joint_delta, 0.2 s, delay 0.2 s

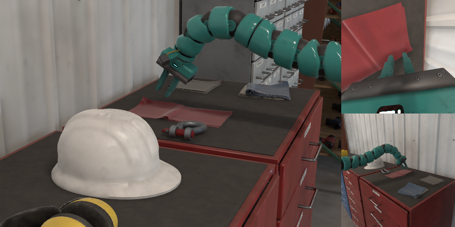R joints 93 29 -23 7 -10 -27 89, 506 -861 62, 26 -46 -85, 59 -62 51, 24. Torso joints 869. Camera 1074 578 458, -36 -88 -29, -93 38 1

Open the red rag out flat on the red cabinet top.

R576524454485567469237504
